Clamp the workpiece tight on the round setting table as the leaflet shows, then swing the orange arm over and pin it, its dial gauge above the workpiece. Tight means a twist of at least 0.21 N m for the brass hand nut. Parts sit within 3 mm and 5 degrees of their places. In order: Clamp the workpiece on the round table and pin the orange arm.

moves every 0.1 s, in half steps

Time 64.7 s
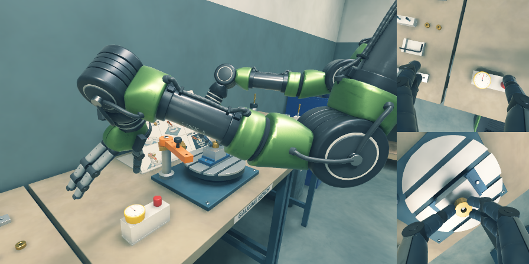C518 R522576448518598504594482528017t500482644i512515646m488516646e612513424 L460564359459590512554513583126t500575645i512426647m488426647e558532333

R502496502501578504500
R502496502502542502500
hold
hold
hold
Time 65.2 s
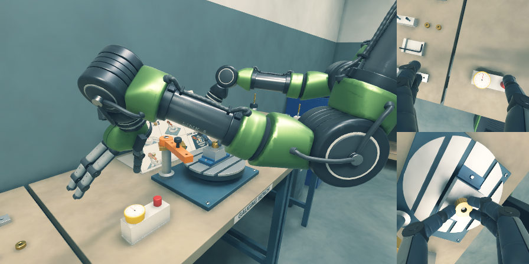C518 R522576448518598499598482494017t500482644i512515646m488516646e613514423 L460564359459590512554513583126t500575645i512426647m488426647e558532333

hold
R504496499500496500500t500510496i500493497m500492497
R504496499500492500500t500499500i500499500m500499500
R504494499500488500500t500498500i500501500m500501500
R504492499500480500500t500498500i500502500m500503500
R504492497500452500500t500497500i500504500m500504500
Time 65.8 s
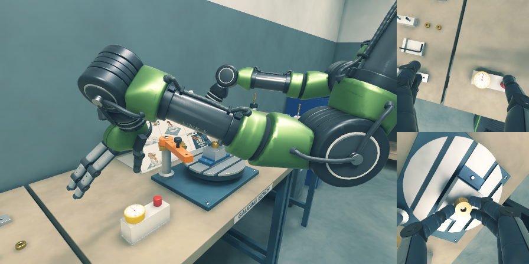C518 R522575448518598500598482499022t500479644i512517646m488518646e613514423 L460564359459590512554513583126t500575645i512426647m488426647e558532333

R504494497498418500500t500496500i500507500m500506500
R505498497498386500500t500495501i500507500
R505498497498366502500
R505498497498356502500t500499501m500502500
R505498495498352502500
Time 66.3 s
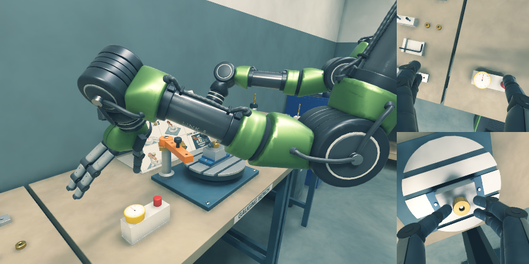C518 R522575448515598511577482561034t500474645i512525646m488524646e610511425 L460564359459590512554513583126t500575645i512426647m488426647e558532333

R504496497498350500500t500500501
R505496497498348500500
R506496499498348500500
R508496498498348500500
R508496498498350498500
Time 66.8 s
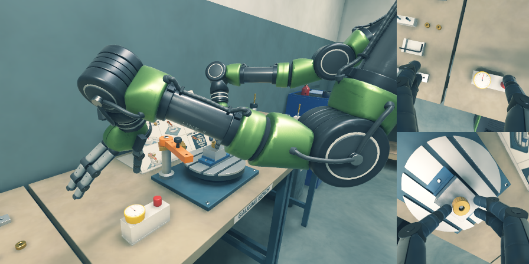C518 R522575448495598518473481595035t500474646i512525646m488525646e602502428 L460564359459590512554513583126t500575645i512426647m488426647e558532333

R508496498498350498500
R508496498498350498500
R508496500498348498500
R508496500500348498500
R508496500500348498500
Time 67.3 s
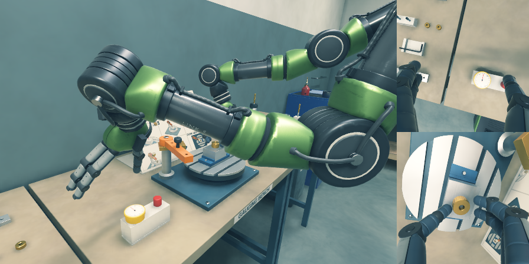C518 R522575448482598503404482521035t500474646i512525646m488525646e596494427 L460564359459590512554513583126t500575645i512426647m488426647e558532333

R506498501502348500500
R507498503502348500500
R505498503502348500500
R505496503502350500500
R502498502502350500500
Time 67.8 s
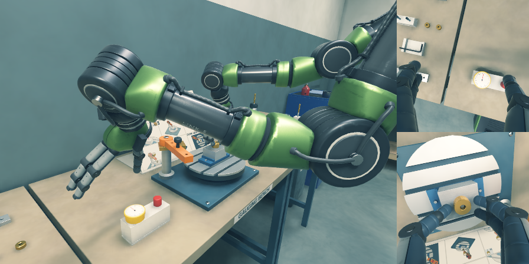C518 R522575448488598485436481425035t500474646i512525646m488525646e601502422 L460564359459590512554513583126t500575645i512426647m488426647e558532333

R502498502502348500500
R502502502502348502500
R502504502502352502500
R500502502502364502500
R500500502502382502500
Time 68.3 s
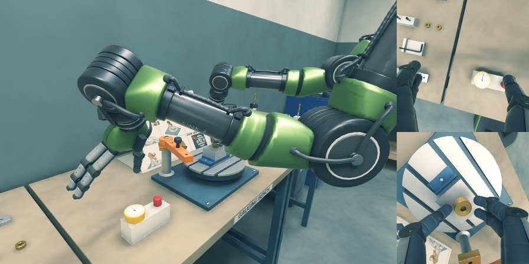C518 R522575448505598482525481405035t500474646i512525646m488525646e609511421 L460564359459590512554513583126t500575645i512426647m488426647e558532333

R500498500500422502500
R502498500500458502500
hold
R504498499500496502500
hold
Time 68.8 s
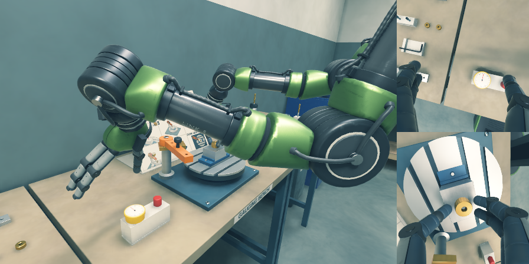C518 R522575448512598487563482425035t500474646i512525646m488525646e611513421 L460564359459590512554513583126t500575645i512426647m488426647e558532333

hold
hold
R504500501500502500500t500506499i500493500m500492500
R504500501500506500500i500489500m500489500
R504498501500508500500t500506499
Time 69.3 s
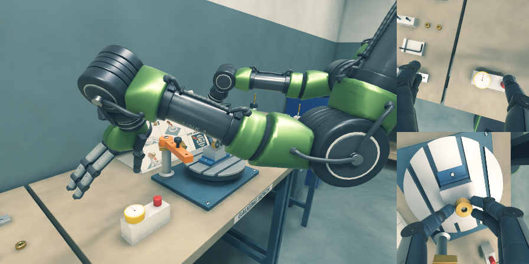C518 R522576449511598486562482424025t500478645i512520646m488520646e611513421 L460564359459590512554513583126t500575645i512426647m488426647e558532333

R502498500500510500500t500505500i500496500m500499500
R502498500500512500500t500499500i500501500m500499499
R502498502500522500500t500508497i500494498m500492497
R504498501500558500500t500516493i500487495m500485495
R506498501500598500500t500518492i500485494m500483494
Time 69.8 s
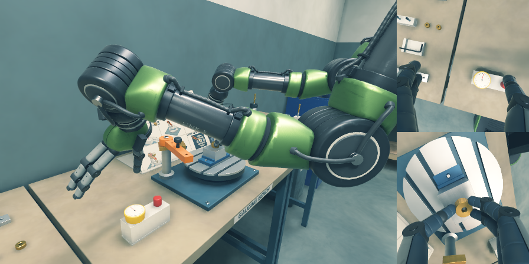C518 R522576448508598484544482412018t500481644i512516646m488518646e610512421 L460564359459590512554513583126t500575645i512426647m488426647e558532333

R506498501500628500500t500518493i500485494m500483494
R506496501502642500500
R508496500502646500500t500519492i500484494m500482493
R506496499502648500500
R506496499502648498500
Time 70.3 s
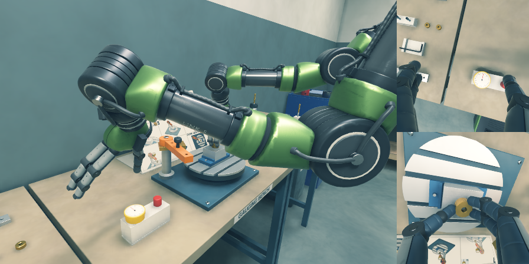C518 R523576448492598483459482411017t500481644i512515646m488517646e604505421 L460564359459590512554513583126t500575645i512426647m488426647e558532333

R506496499502650498500m500483493
R506496499500648498500
R504496499500648498500
R504496499500648498500
R504496497500650498500
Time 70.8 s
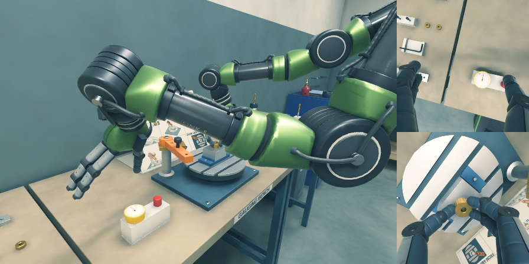C518 R523576448482598499402482491017t500481644i512515646m488516646e596494425 L460564359459590512554513583126t500575645i512426647m488426647e558532333

R504496499498650500500
R502496500498650500500
R502496500498648500500
R502496500498648500500
R502496500498650502500
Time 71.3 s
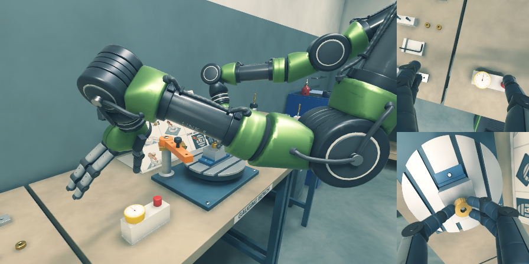C518 R522576447492598517453482586017t500481644i512515646m488516646e598497428 L460564359459590512554513583126t500575645i512426647m488426647e558532333

R500496500498650502500
R500496502498650502500
R500496502498650502500
R500496502499650504500
R501498504499650504500
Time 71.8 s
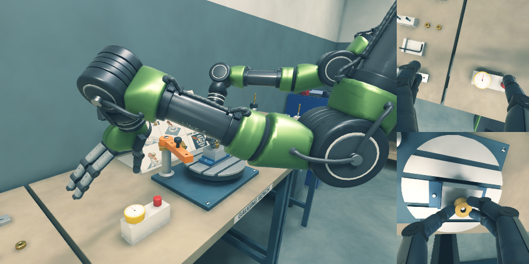C518 R522576448509598516543481588017t500481644i512514646m488516646e607507427 L460564359459590512554513583126t500575645i512426647m488426647e558532333

R501496504501648504500
R503496504501646504500
R503496504501634504500
R503496504501616504500
R502496502501578504500
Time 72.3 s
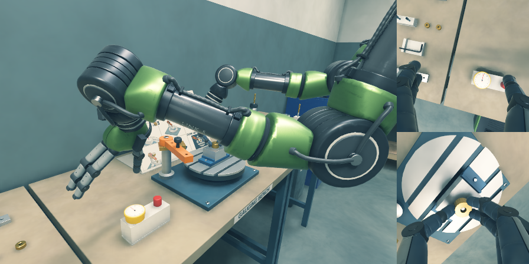C518 R522576448518598500598482506017t500481644i512514646m488516646e612513423 L460564359459590512554513583126t500575645i512426647m488426647e558532333

hold
hold
hold
hold
hold
R502496500500498500500t500510496i500493497m500492497
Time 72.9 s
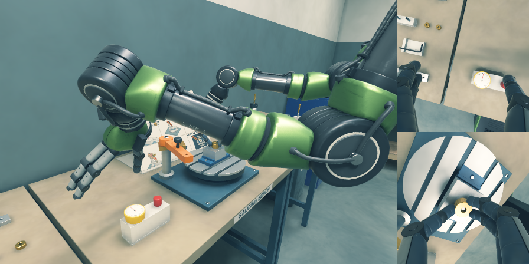C518 R522576448517599499598483495018t500481644i512514646m488516646e613514423 L460564359459590512554513583126t500575645i512426647m488426647e558532333

R502496500500492500500t500499500i500499500m500499500
R502494500500488500500t500498500i500501500m500501500
R502492500500480500500t500497500i500502500m500502500
R504492499500452500500t500497500i500503500m500503500
R504496497500420500500t500495501i500508500m500507500
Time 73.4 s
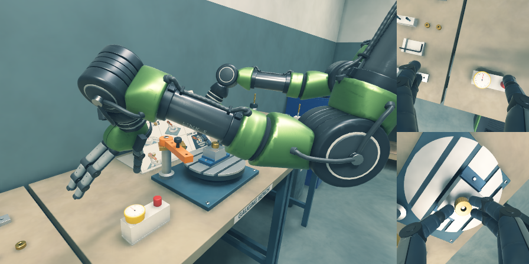C518 R522575448517598502598483513025t500477644i512518646m488520647e613514423 L460564359459590512554513583126t500575645i512426647m488426647e558532333

R505498497500388500500t500497501i500508500
R505498497500366500500i500506500
R505498495498354500500t500499500
R505498495498350500500
R505496497498350500500
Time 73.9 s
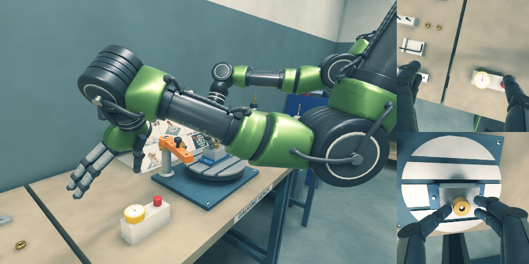C518 R522575448509598516545481587035t500474645i512525647m488525647e608509426 L460564359459590512554513583126t500575645i512426647m488426647e558532333

R505496497498350500500
R506496499498348500500
R508496498498348500500
R508496498498348498500
R508496498498350498500
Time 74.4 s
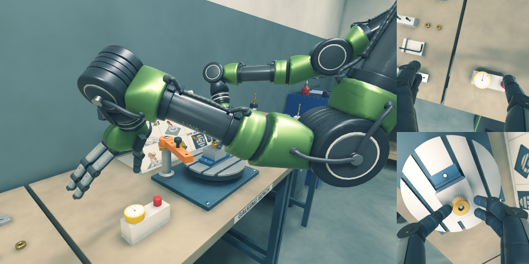C518 R522575448491598516454481587035t500474645i512526647m488525647e600499428 L460564359459590512554513583126t500575645i512426647m488426647e558532333

R508496498498350498500
R508496500500348498500
R508498500500348498500
R509496502500348498500
R506496501502348498500
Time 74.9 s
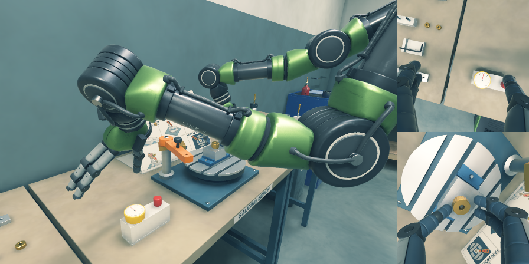C518 R522575448482598499402482500035t500474645i512526647m488525647e596494426 L460564359459590512554513583126t500575645i512426647m488426647e558532333

R507496503502350500500
R505498503502350500500
R505498503502348500500
R502498502502348500500
R502498502502348500500
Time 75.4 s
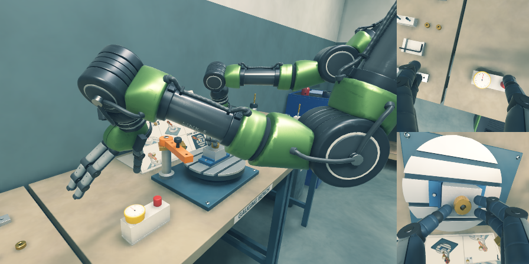C518 R522575448491598483454481413035t500474645i512526647m488525647e602504422 L460564359459590512554513583126t500575645i512426647m488426647e558532333

R502500502502348502500
R502504500502352502500
R502504500502364502500
R500500502502384502500
R500498502502422502500
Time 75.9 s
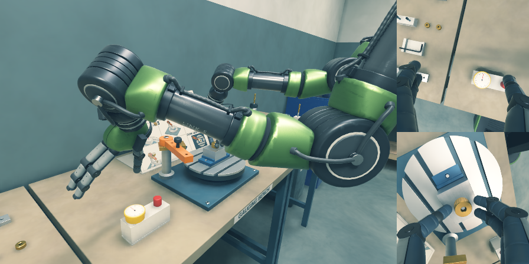C518 R522576448510598485554482418035t500474645i512526647m488525647e610512421 L460564359459590512554513583126t500575645i512426647m488426647e558532333

R502498502500458502500
R504500499500484502500
hold
hold
hold
R502498500500504500500t500508500i500492500m500492500
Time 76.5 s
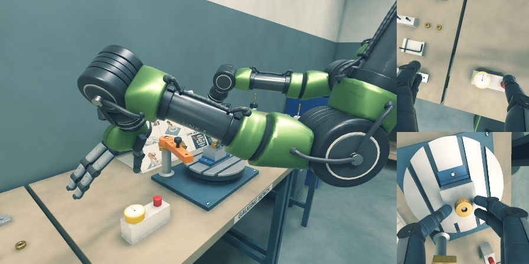C518 R522576448511598487563483425035t500474645i512526647m488525647e611513421 L460564359459590512554513583126t500575645i512426647m488426647e558532333

R502498500500506500500t500502500i500498500m500498500
R502496500500508500500t500509497i500493498m500492498
R504496499500508500500t500504500i500495500m500495500
R504498501500512500500t500503501
R504498501500522502500t500500501i500499500m500499499
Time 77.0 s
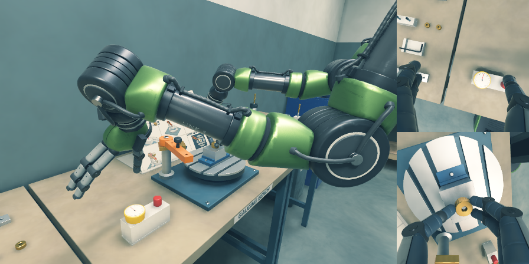C518 R522576448511598486559482421022t500480645i512519647m488519647e611513421 L460564359459590512554513583126t500575645i512426647m488426647e558532333

R506500501500558500500t500509496i500493497m500492497
R506500501500600500500t500518492i500487495m500485494
R506498501500630500500t500520491i500486495m500484494
R508498500500644500500t500520491i500485495m500483494
R508496498502648500500
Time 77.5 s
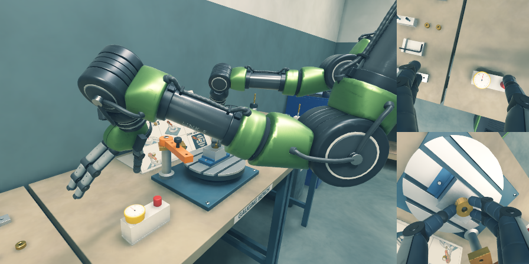C518 R522576449499598482498482402017t500483644i512517645m488517646e607509421 L460564360459590512554513583126t500575645i512426647m488426647e558532333

R508496498502650500500
R505496497502650498500
R505496497500650498500
R505496497500650498500
R504496497500650498500
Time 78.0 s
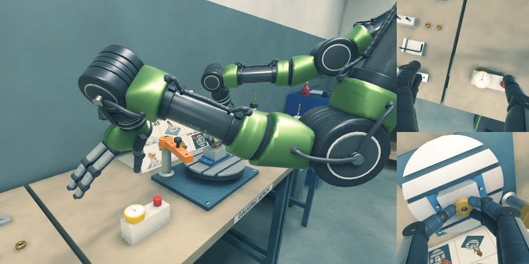C518 R523576448485598490418482445017t500482644i512516646m488517646e599499423 L460564359459590512554513583126t500575645i512426647m488426647e558532333

R504496497500650498500
R502496498498650500500
R502496498498650500500
R502496498498648500500
R502496498498636500500
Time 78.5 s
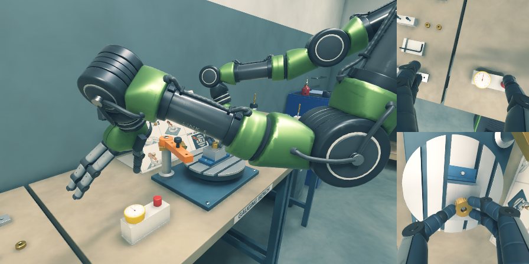C518 R523576447485598511417482553017t500482644i512516646m488516646e596494427 L460564359459590512554513583126t500575645i512426647m488426647e558532333

R500496500496622501500
R500496500496610503500
R500496500498602502500
R500496500498598502500
R500496502498596502500
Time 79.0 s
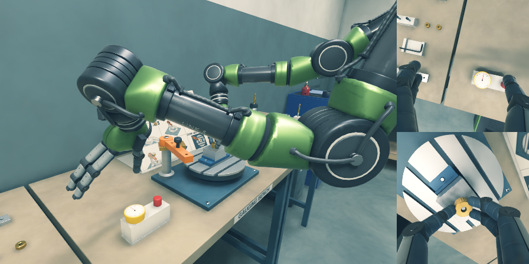C518 R522576447497598518480482596017t500482644i512516646m488516646e602501428 L460564359459590512554513583126t500575645i512426647m488426647e558532333

R500496502498596502500
R500496502498596502500
R500496502500596502500
R500496502500594502500
R501496504500594502500
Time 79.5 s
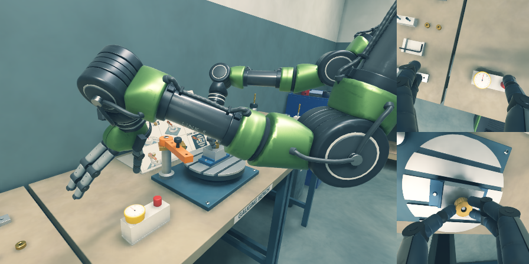C518 R522576447509598515545482588017t500482644i512516646m488516646e607507427 L460564359459590512554513583126t500575645i512426647m488426647e558532333

R501496504500594502500
R501496504500596502500
R503496504500596502500
R503496504501596504500
R503496504503594504500
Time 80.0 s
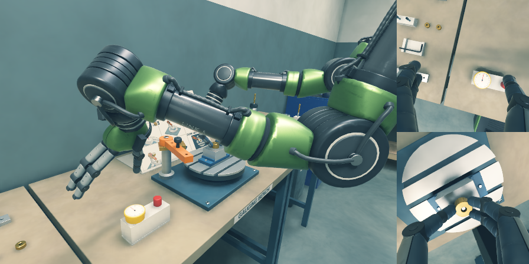C518 R522576448517598506590482540017t500482644i512516646m488516646e611512424 L460564359459590512554513583126t500575645i512426647m488426647e558532333

R503496504502586502500
R503496504502574502500
R503496504500550502500
hold
hold
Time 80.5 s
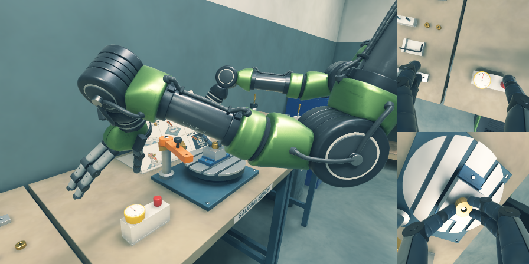C518 R522576448517598498598483496017t500482644i512515646m488517646e613514423 L460564359459590512554513583126t500575645i512426647m488426647e558532333

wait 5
R504496501
hold
hold
R504496501501498504500t500515494i500490496m500488495
R504494501501494506500t500505498i500497499m500496499
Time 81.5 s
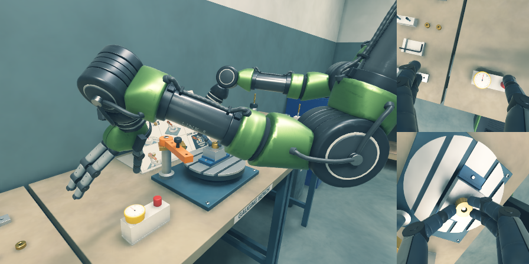C518 R522576448517599499598483495017t500482644i512515646m488517646e613514423 L460564359459590512554513583126t500575645i512426647m488426647e558532333

R504492501501488506500t500499500i500501500m500501500
R504490499501480504500t500498500i500502500m500502500
R504492499500452502500t500497500i500503500m500503500
R505496497500420500500t500496500i500504500m500503500
R505502497500394500500t500494501i500507501m500506500
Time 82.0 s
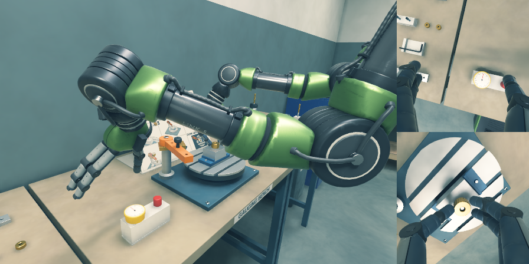C518 R522575448514599504595485527027t500477644i512520646m488521647e614515423 L460564359459590512554513583126t500575645i512426647m488426647e558532333

R503504495498382500500t500493501
R503502495498386502500
R504500497496400503500t500499501i500502500
R504498497498432502500
Rt500502500i500501500
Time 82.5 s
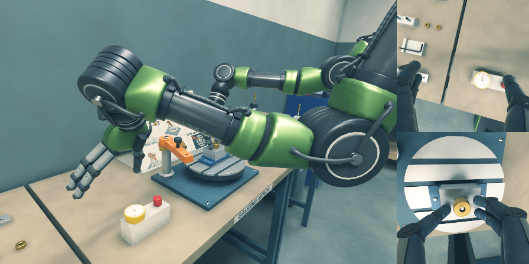C518 R522576448508599512557486581036t500472646i512525647m488526647e610510427 L460564359459590512554513583126t500575645i512426647m488426647e558532333

hold
hold
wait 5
R504500499
hold
hold
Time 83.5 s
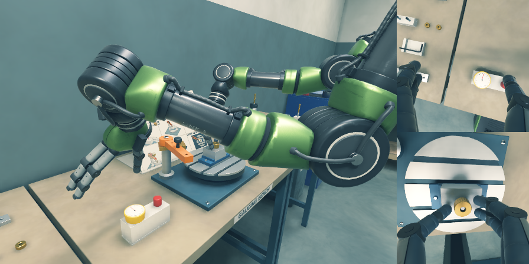C518 R522576448507599512554486583035t500473645i512525647m488526647e609510427 L460564359459590512554513583126t500575645i512426647m488426647e558532333

R502498500500502500500t500508500i500492500m500492500
R502498500500506500500t500502500i500498500m500498500
R502498500500508500500t500509497i500492498m500492498
R504498501500510500500t500505500i500495500m500495500
R504498501500512500500t500499500
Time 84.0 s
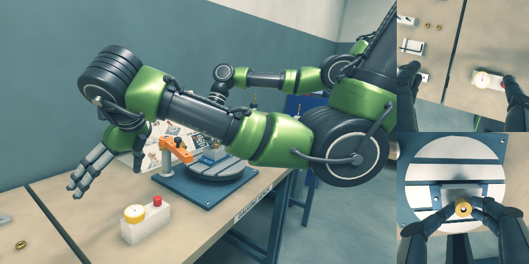C518 R522576448508599511557486581022t500480644i512518646m488519646e609510427 L460564359459590512554513583126t500575645i512426647m488426647e558532333

R504498501500518500500t500499500i500501500m500501500
R504500501500538500500t500509497i500495498m500494498
R502500502500560500500t500519493i500488495m500488495
R502498502500578500500t500522491i500484494m500484494
R502496502500586500500
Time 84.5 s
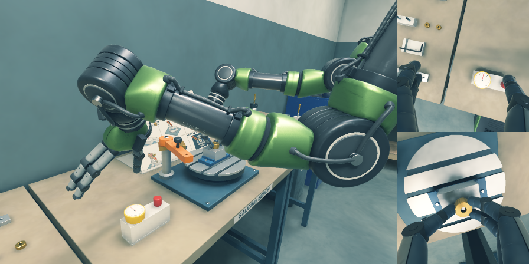C518 R522576448512599508579486560017t500482644i512515645m488517646e611512426 L460564359459590512554513583126t500575645i512426647m488426647e558532333

R503496504500590502500i500485494m500484494
R503496504500590502500t500520492
R504498501500582502500
R504498501500572502500i500487495m500483493
R504498499500548500500
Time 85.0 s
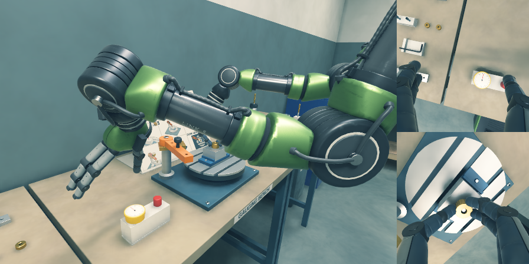C518 R522576449514599501598486511016t500482644i512513645m488518646e615515423 L460564359459590512554513583126t500575645i512426647m488426647e558532333

R503498495500526500500i500490496m500481492
hold
Rt500518493i500492497
hold
hold
R505496493t500509497i500496499m500489497 L514494518502502502500t500492500i500509500m500509500
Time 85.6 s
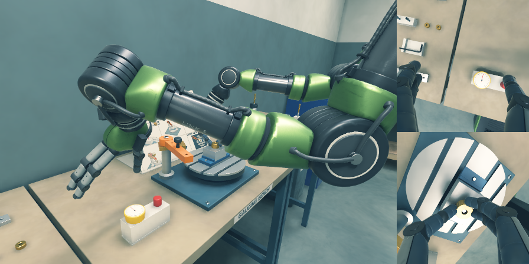C518 R522576449514599499599486495015t500483644i512511645m488519646e615516423 L460564360459590512554513583126t500575645i512426647m488426647e558532333

R505494493t500499500i500499500m500499500 L526490535505506503500t500488500i500512500m500512500
Rt500499500i500501500m500501500 L539486559511516506500t500489500i500511500m500511500
R505490493t500498500i500503500m500502500 L548480574518526508500t500489500i500511500m500511500
R503478495t500497499i500504499m500503499 L555476585522532510500t500489500i500511500m500511500
R505460497502500500500t500492500i500512500m500507500 L558472590525536511500t500489500i500511500m500511500
